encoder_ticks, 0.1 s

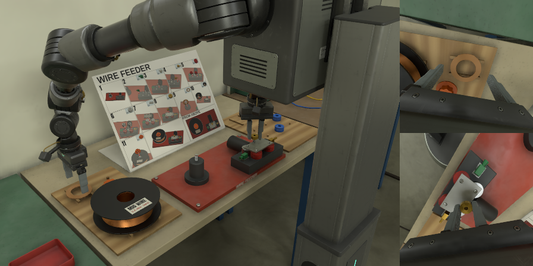R joints 71 25 -123 119 -61 -35 -141, 317 -193 110, 1 0 -100, 63 78 0, 26. L joints 72 26 -127 53 -43 12 -145, 573 373 58, 0 0 -100, 100 -3 0, 102. Torso joints 940. Base. Camera -414 755 731, 65 -61 -46, -69 -73 -1
2851,2332,654,3403,1356,1650,447,26,2870,2346,597,2646,1553,2179,398,102,940,0,0,2048

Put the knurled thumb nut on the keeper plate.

2856,2325,641,3393,1369,1659,279,0,2870,2347,598,2647,1553,2179,398,102,940,0,0,2048
